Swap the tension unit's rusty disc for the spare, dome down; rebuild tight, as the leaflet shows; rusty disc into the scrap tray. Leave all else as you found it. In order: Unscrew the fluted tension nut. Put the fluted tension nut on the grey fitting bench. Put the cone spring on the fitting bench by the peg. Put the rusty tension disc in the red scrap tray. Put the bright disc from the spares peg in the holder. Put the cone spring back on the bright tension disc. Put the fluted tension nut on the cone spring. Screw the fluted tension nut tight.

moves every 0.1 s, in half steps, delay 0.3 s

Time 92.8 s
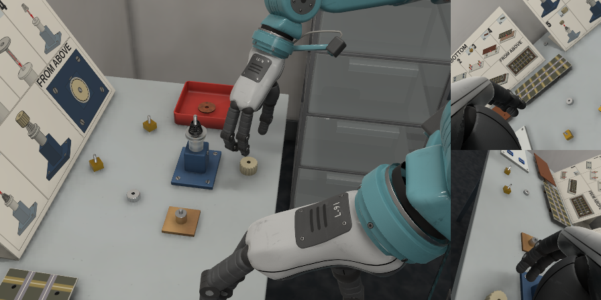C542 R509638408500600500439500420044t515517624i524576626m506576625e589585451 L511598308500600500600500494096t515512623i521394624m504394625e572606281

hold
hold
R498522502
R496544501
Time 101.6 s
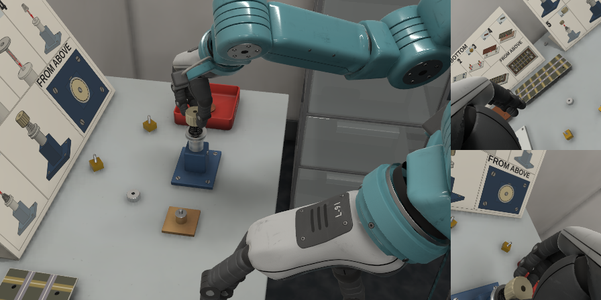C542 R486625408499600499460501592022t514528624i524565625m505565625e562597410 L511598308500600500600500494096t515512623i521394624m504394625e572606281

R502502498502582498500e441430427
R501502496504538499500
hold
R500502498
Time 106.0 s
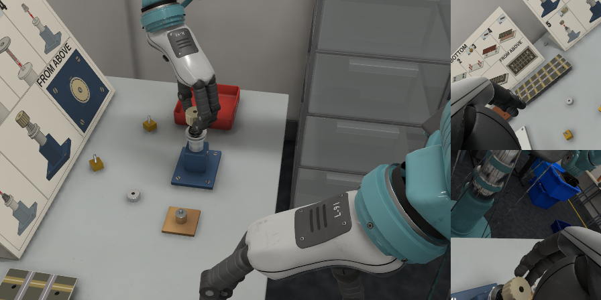C542 R486625408500600500551500414029t515524624i524568625m506567625e539566425 L511598308500600500600500494096t515512623i521394624m504394625e572606281

R500502500500538500500i500496500m501500500
R500502502500578500500t500502500i499500500m500499499
R499500504500604500500t501507499i499498499m500497498
R499498504500614500500t501512498i499495499m499493498e600548570
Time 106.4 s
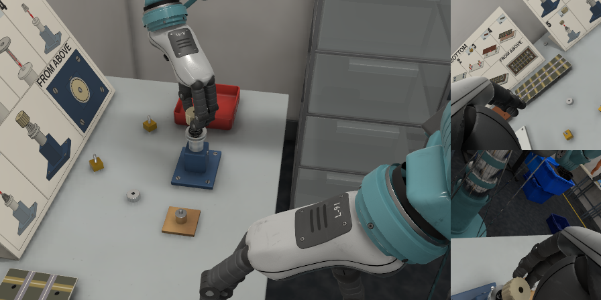C542 R486625408500600500543500410027t515522624i524564625m506562626e540568427 L511598308500600500600500494096t515512623i521394624m504394625e572606281

R502500502500614502500t501515497i499493498m499491497
R502500502500614502500
R502498500498614502500t501514497i499491497m500490496
R502498500498614502500
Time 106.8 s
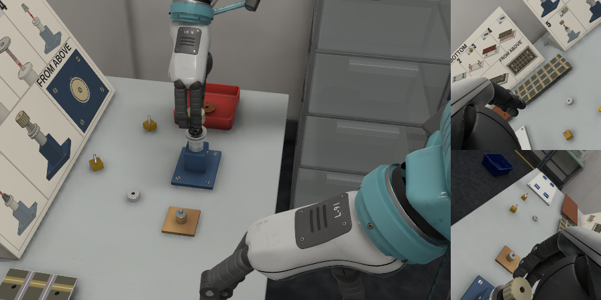C542 R486625408501600501470502404024t515525624i524564626m506563626e557578440 L511598308500600500600500494096t515512623i521394624m504394625e572606281

R502500498500614502500e543544475
R504500499500614502500
R504500499500614502500
R502500498500614500500
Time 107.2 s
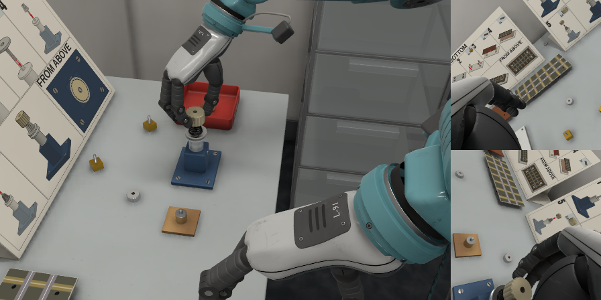C542 R486625408501600501410501457023t515526624i524563625m506563626e572584446 L511598308500600500600500494096t515512623i521394624m504394625e572606281

R503500496500614500500
R503500496500614500500
R503500496500614498500
R503500496502614498500
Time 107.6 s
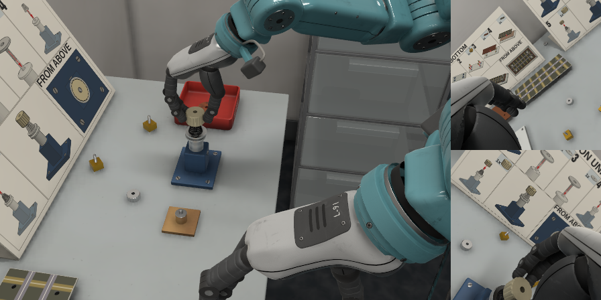C542 R486625408500600499412500548023t515526624i525563625m506563626e572597427 L511598308500600500600500494096t515512623i521394624m504394625e572606281

R503500494502614498500
R501498496502612500500e435470383
R500498498500610500500e436452363
R500498498500612498500e428424376
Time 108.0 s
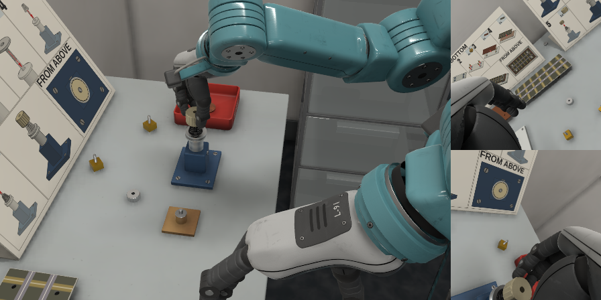C542 R486625408500600499476500597022t515526624i525563625m506563626e560597405 L511598308500600500600500494096t515512623i521394624m504394625e572606281

R501500492502586498500t503515496i498494498e436426422
R499500492502542498500e467458468
hold
hold
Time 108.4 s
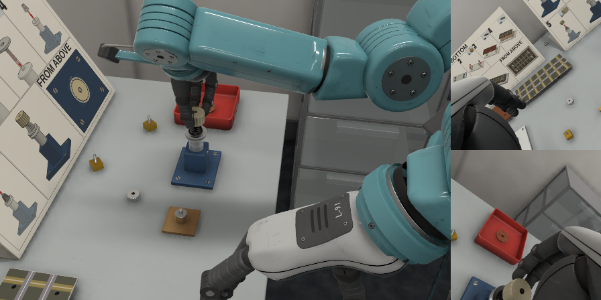C542 R487625409500600499545501589022t514525624i524562625m506562625e549588385 L511598308500600500600500494096t515512623i521394624m504394625e572606281

hold
R497498495500496500500t500507499i499496499m500495498
R497498495500494500500t500499500i500499500m500499500
R497498495500486500500i500501500m500501500
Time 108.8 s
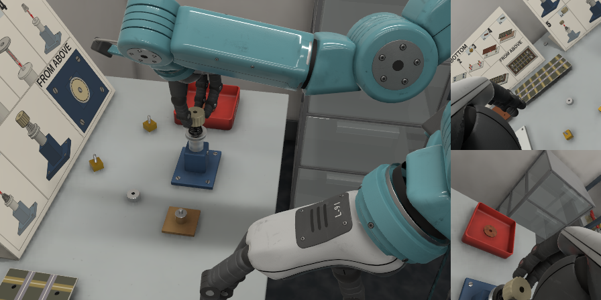C542 R487625408500600500554500584022t516526624i524563625m506562625e545583381 L511598308500600500600500494096t515512623i521394624m504394625e572606281

R497500495500474500500t500498500i500501500m500501500e518522513
R496500497500440500500t500498500i500501500m500501500e544552542
R498500500500406500500t500497500i500502499m500501499e563570580
R501500496500388498500t500494500i500508500m500510499e573566594
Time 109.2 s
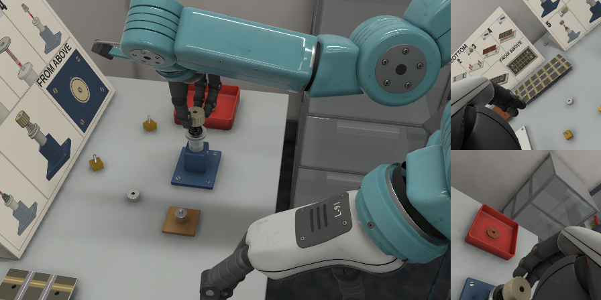C542 R486625408500600500546500589026t516524624i524566626m506565626e547585382 L511598308500600500600500494096t515512623i521394624m504394625e572606281

R501502494500384498500t500496500m500511498
R501502496498386498500t499499500m500508499e570536587
R500500500498386500500m500501500e563520604
R500500502498386500500
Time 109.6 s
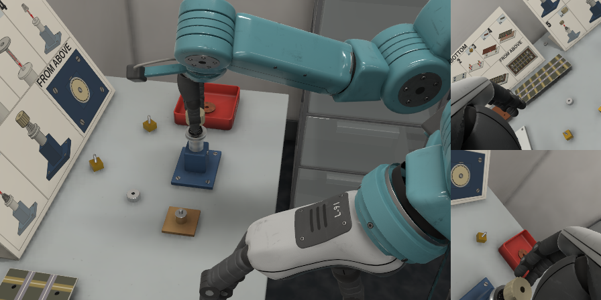C542 R486625408500600501472499596039t516519624i524572625m506573625e562598399 L511598308500600500600500494096t515512623i521394624m504394625e572606281

R500500502498388500500
R500498502498388500500e537474604
R500498502498386500500
R499498504498386500500
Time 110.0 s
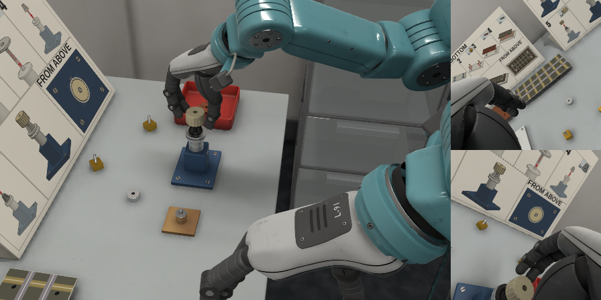C542 R487625408501600501410500544039t515520624i524574626m506574625e574600420 L511598308500600500600500494096t515512623i521394624m504394625e572606281

R497498504496388501500
R497498504496388501500
R497498504498388502500e450456522
R495496505498388500500
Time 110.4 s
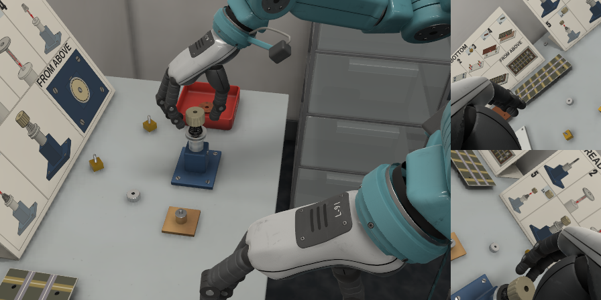C542 R487626408501600501404501472039t515520624i524574626m506574625e576593436 L511598308500600500600500494096t515512623i521394624m504394625e572606281

R494496501498388500500
R494496501498388500500
R496498499498386500500
R498498500500386500500
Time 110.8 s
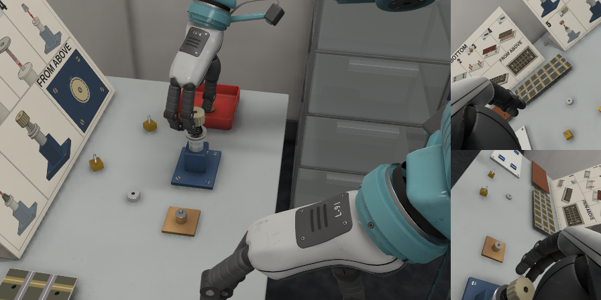C542 R487626408500600501456501410039t515520624i524574626m506574625e566583442 L511598308500600500600500494096t515512623i521394624m504394625e572606281

R498496500500394500500
R498496500502434500500
R500496502502476498500
R502500502502496498500
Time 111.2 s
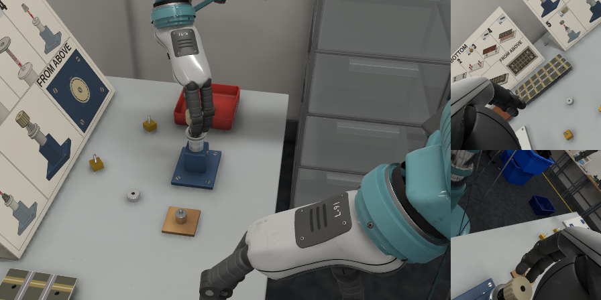C542 R486626408500600499536500407039t515520624i524574626m506574625e546572431 L511598308500600500600500494096t515512623i521394624m504394625e572606281

hold
Rt500502500i500496500m500498500
R500500500500502500500t500504500i500494500m500495500
R500498502500504500500t500504500i500494500
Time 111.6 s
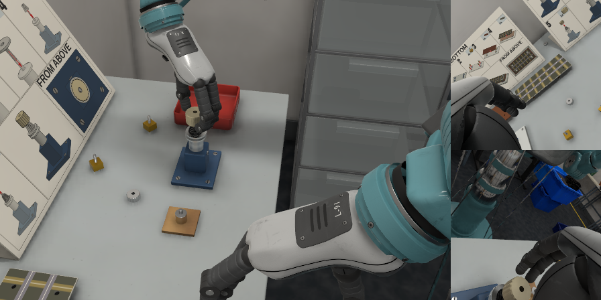C542 R486625408500600500554500416039t515520624i524574626m506574625e538566424 L511598308500600500600500494096t515512623i521394624m504394625e572606281

R500500502500506500500t500504500i500494500m500495500
Rt500503500i500494500m500495500
R502500498500504500500t500503500i500494500m500495500
R502500500500506500500t500499500i500499499m500495500
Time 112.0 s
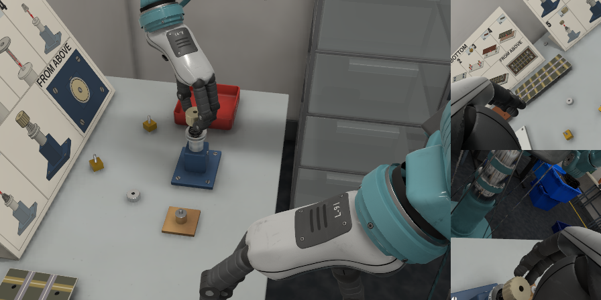C542 R486625408500600500552500415029t515524624i524567626m506569625e538566424 L511598308500600500600500494096t515512623i521394624m504394625e572606281

R500502500500510500500m500495500
R500502500500520500500t500501500i499497499m501500500
R500502500502554500500t501507499i499494499m500499499
R502502502500590500500t501512498i499492499m500497498e581554571
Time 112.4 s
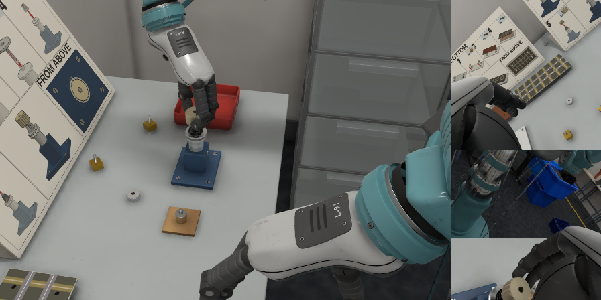C542 R486625408500600500549500413026t515524624i524564626m506564625e539567425 L511598308500600500600500494096t515512623i521394624m504394625e572606281

R502500502500608502500t502515497i499492498m499495498
R500500500500614502500t502515497i498491498m500494498
R500500500498614500500t503515496i498491497m500493497
R502502500498614502500
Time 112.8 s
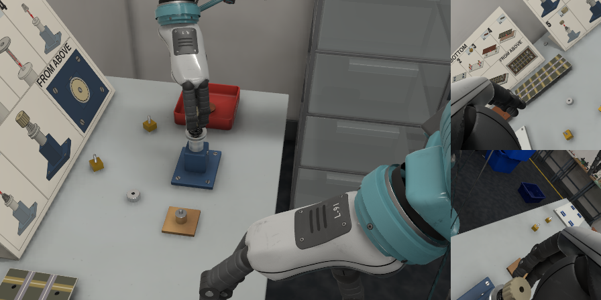C542 R486625408500600501493501400023t514526624i524563626m506564625e554577438 L511598308500600500600500494096t515512623i521394624m504394625e572606281

R502502500500614502500t504515496
R502502498500612502500
R500502498498612502500e533550461
R503502496500614502500
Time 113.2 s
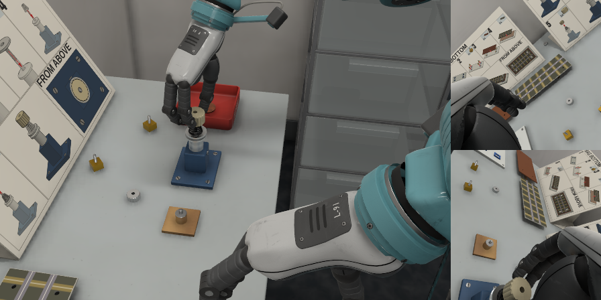C542 R486625408501600501421501438022t513527624i524563625m507564625e571584445 L511598308500600500600500494096t515512623i521394624m504394625e572606281

R503502496500614500500
R503502496500614500500
R501502496500614500500
R501502496502614498500
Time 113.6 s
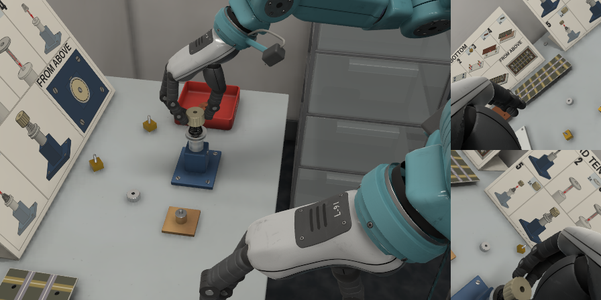C542 R486625408500600500400500506022t513527624i524563625m507564625e576592438 L511598308500600500600500494096t515512623i521394624m504394625e572606281

R501502494502614498500
R501502494502614498500e433484403
R501500496500614500500
R498498498500614500500e431458379
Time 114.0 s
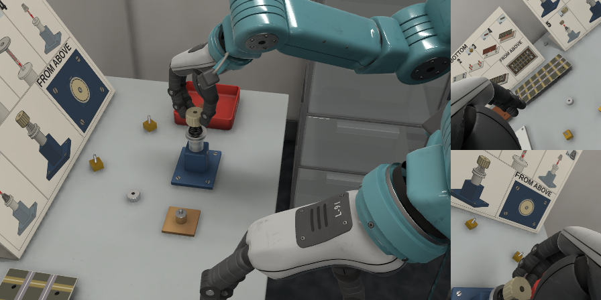C542 R486625408500600499437500578022t514527624i524563625m507564625e569599417 L511598308500600500600500494096t515512623i521394624m504394625e572606281

R498500498500614498500e428436364
R499502494503606496500e425416394
R499502492503564496500t505516496
R499500492502522498500
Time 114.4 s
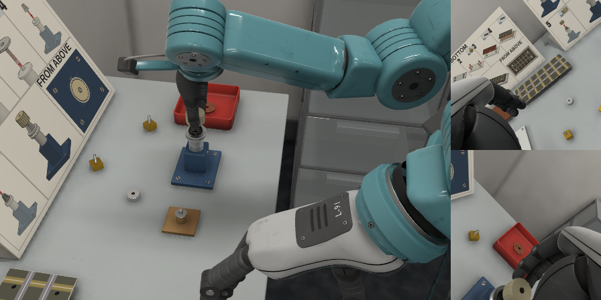C542 R486625409499600499527501596022t513526624i524562625m507563624e552590388 L511598308500600500600500494096t515512623i521394624m504394625e572606281

hold
hold
Rt503511497i499493498m499495498
R499502496498494500500t501503499i499497499m500498499
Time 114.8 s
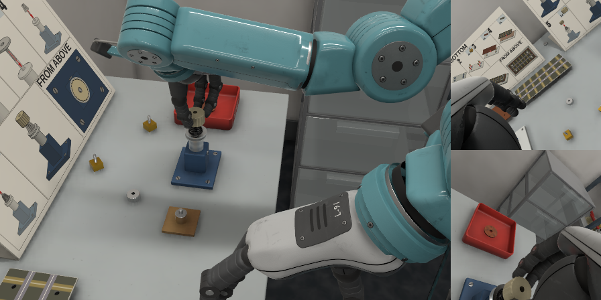C542 R487625408500600501554500584022t515526624i524563625m507563624e545583382 L511598308500600500600500494096t515512623i521394624m504394625e572606281

R499502496498486500500t500499500i499500500m500501500
R498500498500472500500t499498500i500501500e519522507
R498500500500440500500t499498500i500501500m500502500e542550538
R498500500500406500500t500497500i500502500m500502500e563568580
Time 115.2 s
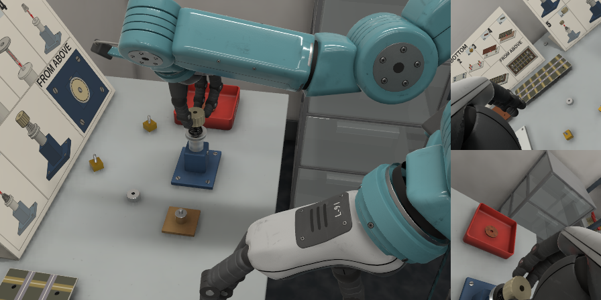C542 R487625408500600500550500586024t515526624i524565626m506564625e546584382 L511598308500600500600500494096t515512623i521394624m504394625e572606281

R500502498500390498500t500495500i500506500m500506500e573564596
R501502496498386498500t500495500i500508499m500508500
R501502496498386498500t500497500m500506500e570536587
R500500498500386500500i500503500e564520602
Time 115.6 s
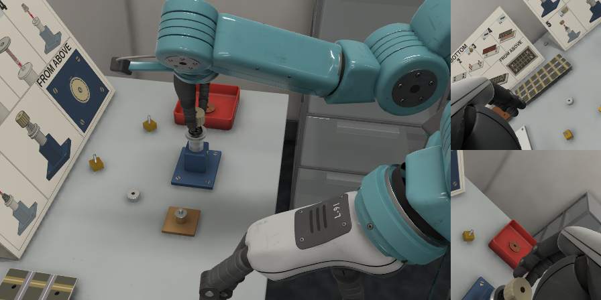C542 R486625408499600501504499600029t515523624i524567626m506567625e554593390 L511598308500600500600500494096t515512623i521394624m504394625e572606281

R500500502500386500500
R500500502498386500500
R500498502498388500500e537474606
R499496504498388500500
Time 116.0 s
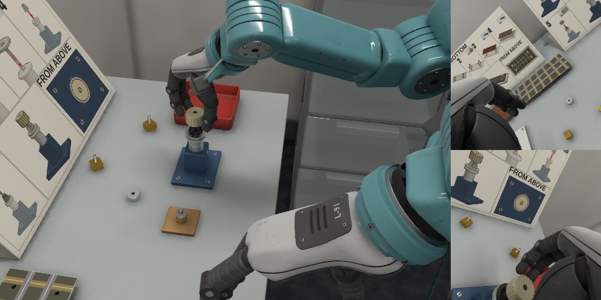C542 R487626407500600501428499569040t515520624i524574625m506574625e569601410 L511598308500600500600500494096t515512623i521394624m504394625e572606281

R497498504498388500500
R495498503496388499500
R497496504496388499500
R497494506498388502500e450454522
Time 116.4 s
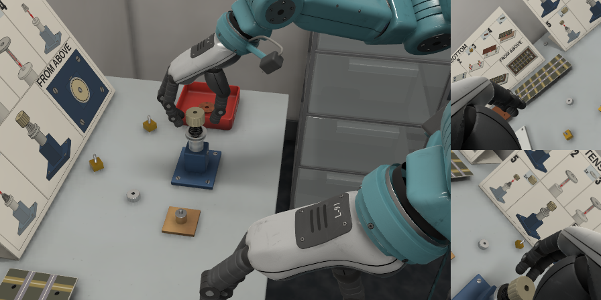C542 R487626408501600501400501493040t515520624i524574625m506574625e576596432 L511598308500600500600500494096t515512623i521394624m504394625e572606281

R495496505498388502500
R496496501496386499500
R496496499498386500500
R496496501500388500500
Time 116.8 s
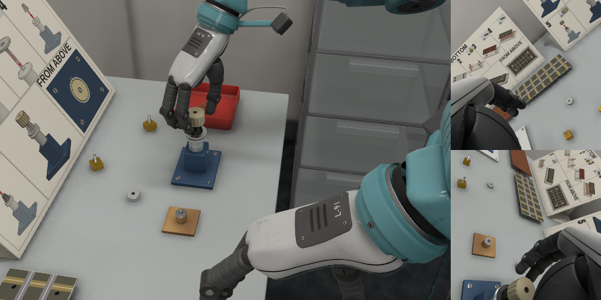C542 R487626408500600501438501422040t515520624i524574625m506574625e570585443 L511598308500600500600500494096t515512623i521394624m504394625e572606281

R498498502500388500500
R498498502500394500500
R498496500500432500500
R500496500
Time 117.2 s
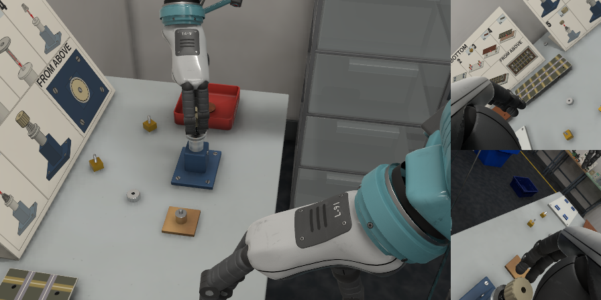C542 R486626408500600500527500404040t515520624i524574625m506574625e546572432 L511598308500600500600500494096t515512623i521394624m504394625e572606281

hold
R500500502502500498500
hold
hold
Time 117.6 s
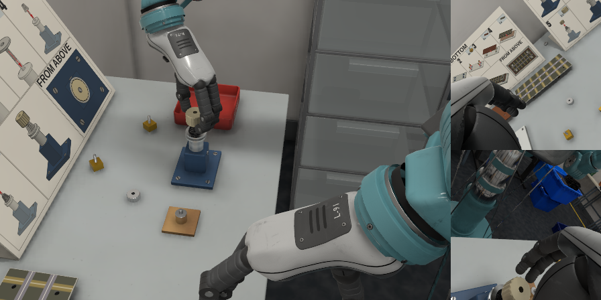C542 R486625408500600499554500416040t515520624i524574625m506574625e539566424 L511598308500600500600500494096t515512623i521394624m504394625e572606281

R500500500500502500500t500503501i499497500m500498501
R502500500500504500500t500505501i499495500m500496501
R500500500500506500500t500505500i500495500m500495500
R500500500500506500500t500506500i500495500m500494500
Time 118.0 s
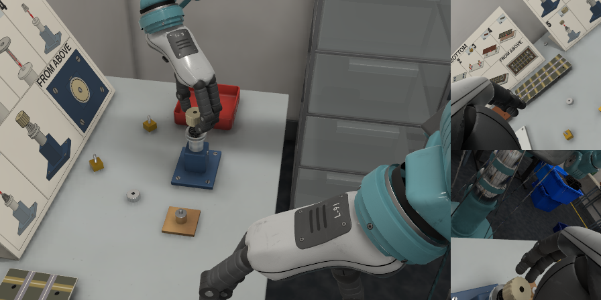C542 R486625408500600500554500416039t515520624i524573625m506574625e538566424 L511598308500600500600500494096t515512623i521394624m504394625e572606281

R500500500500504500500t500506500i500495500m500494500
R500500500500504500500t501500500i500495500m500495500
R500500500500508500500t500499500i500494500m500494500
R500502500500520500500i500499500m500494500
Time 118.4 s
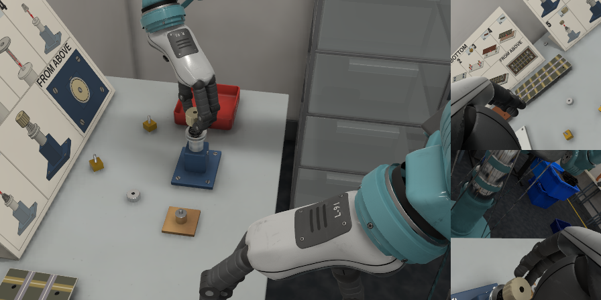C542 R486625408500600500551500414028t515525625i524567626m506568626e539566425 L511598308500600500600500494096t515512623i521394624m504394625e572606281

R500502500500556500500t501509498i499498499m500498499
R500502502502592500500t502516496i499496498m500497497e583554573
R502500502500608502500t502521495i499493498m500495497
R504500501498612502500t502518496i499492498m500493497
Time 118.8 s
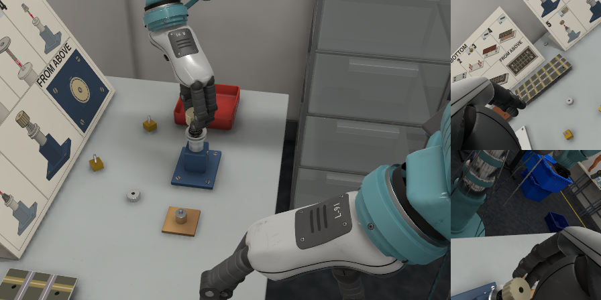C542 R486625408500600500540500408026t515523625i524564626m506563626e541568427 L511598308500600500600500494096t515512623i521394624m504394625e572606281

R502500498498614500500
R502500498498614500500t504516496m499492497
R502500498500614502500
R502500498500614502500e555540489
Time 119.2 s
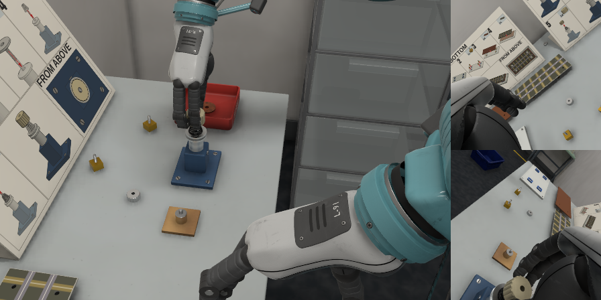C542 R486625408500600501463501407023t513527624i524565626m507565625e559579441 L511598308500600500600500494096t515512623i521394624m504394625e572606281

R502500498500614502500
R502502498500614502500
R500502498500614502500
R500502498500614502500
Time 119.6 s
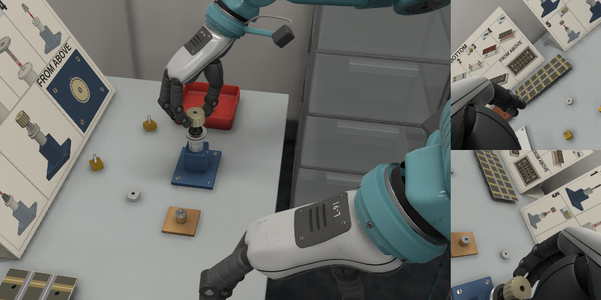C542 R486625409501600501406501465023t514527624i524565626m506565625e574586444 L511598308500600500600500494096t515512623i521394624m504394625e572606281

R500502498500614500500
R501502496500616500500
R499502496502616500500
R499500496502614498500
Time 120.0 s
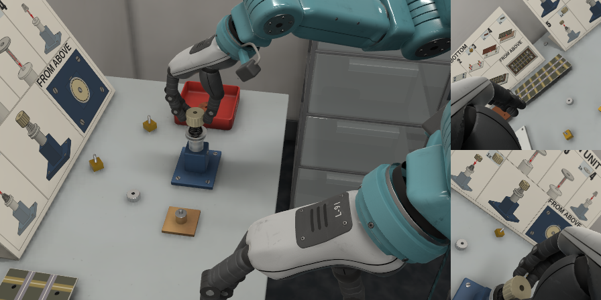C542 R487625409500600499416500555022t514527625i524565626m506564625e572598424 L511598308500600500600500494096t515512623i521394624m504394625e572606281

R496500497502614498500
R494498499502614500500e429456382
R496498501502614500500e427438370
R498500498502606498500t506518495e426420396
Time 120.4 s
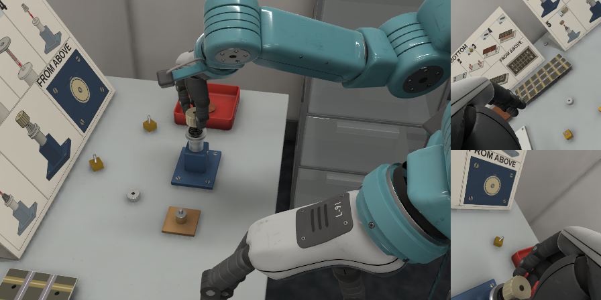C542 R487625408500600499485501599022t514527625i524565626m506564625e559596402 L511598308500600500600500494096t515512623i521394624m504394625e572606281

R499500494502566498500
hold
Rt505516496i498491497
hold
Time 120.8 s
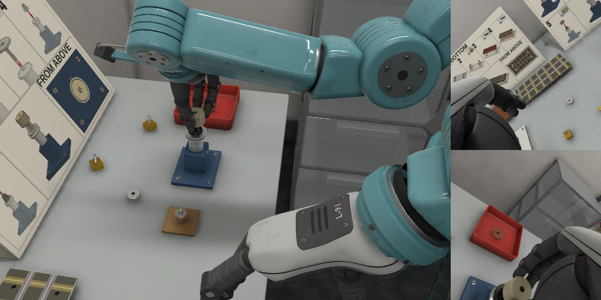C542 R486625408500600500550500587022t513527624i524564626m506564625e548586384 L511598308500600500600500494096t515512623i521394624m504394625e572606281

Rt503512497i499493498m500495498
R498500500500498500500t501504499i500497499m500498499
R498500500500494500500t500499500i501500500m500501500
R498500498500488500500t500499500i500501500m500501500
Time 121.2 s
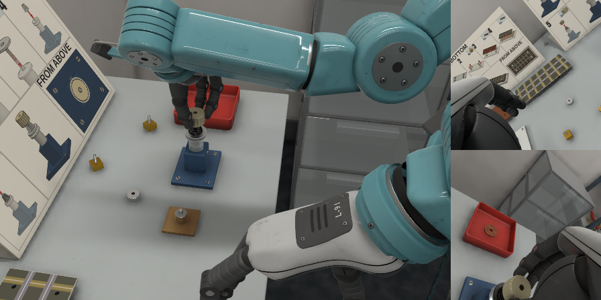C542 R487625408500600500554500584022t515528624i524565626m506563625e545583382 L511598308500600500600500494096t515512623i521394624m504394625e572606281

R498500498500474500500t500498500i500502500m500502500e519520507
R496500501500440500500t500498500i499502500m500502500e542548538
R497500504500408500500t500495500i499505500m500506500e563568580
R500502500500390500500t500494500i500507500m501509500e573564598
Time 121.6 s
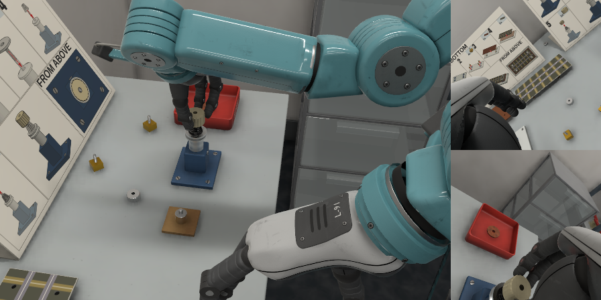C542 R486625408500600500545500589026t514526624i524568626m505566625e548586383 L511598308500600500600500494096t515512623i521394624m504394625e572606281

R503502496498386498500t501496500i500505500m501506500
R503500496498386498500e570536587
R500500500500386500500e565520605
R500500502500386500500
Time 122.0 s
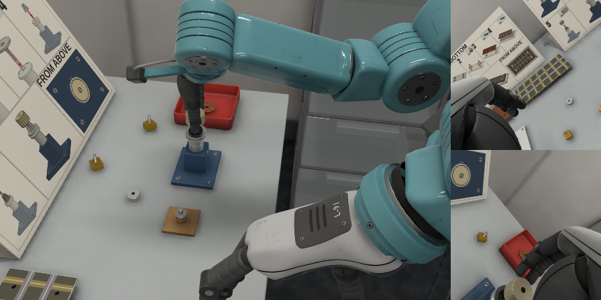C542 R486625408500600500472500596039t514520624i524574626m506574626e562598400 L511598308500600500600500494096t515512623i521394624m504394625e572606281

R502500502498388500500
R500500500498388500500
R498498502498388500500
R497498504496388499500
